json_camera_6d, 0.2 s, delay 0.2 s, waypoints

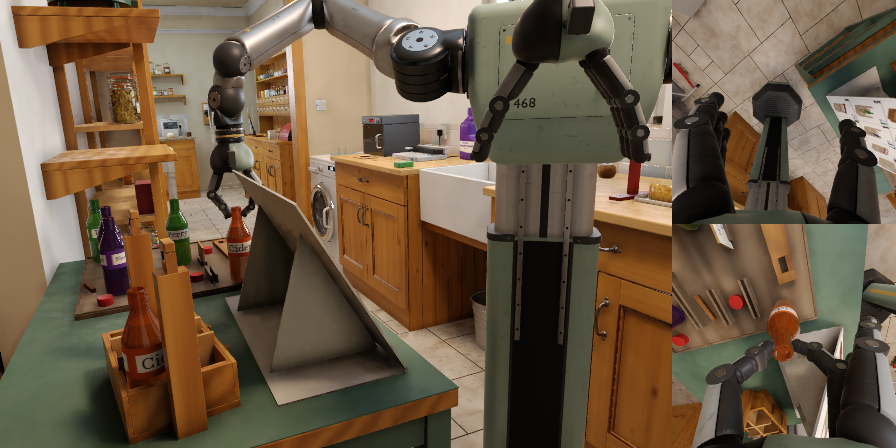R -216 -29 1075, 5 97 22, 97 -9 21, 17, tips 0 -19 144, 23 87 141, 0 15 146, -23 84 143. L 230 -82 521, 5 97 23, -95 -3 31, 126, tips 0 76 145, 23 -74 147, 0 -74 147, -23 -74 147. Base. Camera 1227, -5 -97 -23
{"right": {"position": [-0.216, -0.029, 1.075], "rotation": [-0.222, -0.208, 0.953, 0.974, -0.094, 0.207], "gripper": 0.017, "thumb": [0.000, -0.019, 0.144], "index": [0.023, 0.087, 0.141], "middle": [0.000, 0.015, 0.146], "ring": [-0.023, 0.084, 0.143]}, "left": {"position": [0.230, -0.082, 0.521], "rotation": [-0.307, 0.236, -0.922, -0.950, -0.026, 0.310], "gripper": 0.126, "thumb": [0.000, 0.076, 0.145], "index": [0.023, -0.074, 0.147], "middle": [0.000, -0.074, 0.147], "ring": [-0.023, -0.074, 0.147]}, "base": [0.000, 0.000, 0.000]}

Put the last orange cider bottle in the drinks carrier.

{"right": {"position": [-0.216, -0.039, 1.073], "rotation": [-0.230, -0.206, 0.951, 0.972, -0.097, 0.214], "gripper": 0.002, "thumb": [0.000, -0.002, 0.137], "index": [0.023, 0.088, 0.140], "middle": [0.000, -0.010, 0.133], "ring": [-0.023, 0.088, 0.139]}, "left": {"position": [0.231, -0.083, 0.520], "rotation": [-0.307, 0.235, -0.922, -0.950, -0.027, 0.310], "gripper": 0.126, "thumb": [0.000, 0.076, 0.145], "index": [0.023, -0.074, 0.147], "middle": [0.000, -0.074, 0.147], "ring": [-0.023, -0.074, 0.147]}, "base": [0.000, 0.000, 0.000]}
